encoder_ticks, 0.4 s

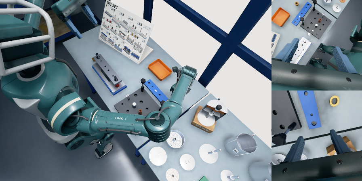R joints 111 55 -121 78 -75 79 -64, 522 -397 1017, 1 1 -100, 99 -13 1, 61. L joints 125 22 -60 100 123 -91 -157, 285 -28 1376, 15 -50 -85, -96 -28 0, 82. Torso joints 441. Base. Camera 74 -529 1808, 33 34 -88, 73 -69 1
3307,2675,676,2933,1192,2946,1315,61,3470,2298,1364,3185,3444,1016,259,82,441,0,0,2048

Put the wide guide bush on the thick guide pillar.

3274,2641,680,2898,1198,2925,1312,61,3470,2298,1364,3184,3444,1016,258,82,441,0,0,2048
